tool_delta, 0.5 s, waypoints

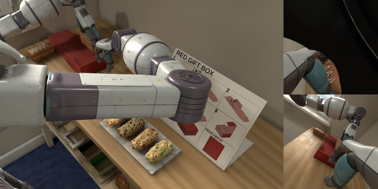R -168 801 1061, -10 98 14, -56 -18 81, 49, tips 21 23 153, 30 93 154, 6 93 155. L -261 805 1273, 11 99 8, -60 0 80, 119, tips 20 18 148, 30 -135 152, 6 -130 154. Base. Camera 938, 0 68 73, 100 0 0

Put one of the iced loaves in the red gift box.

R499500501500500500501t500500500i500500500m500500500 L506504560500500500496t500492502i499513504m500506500 B500500500
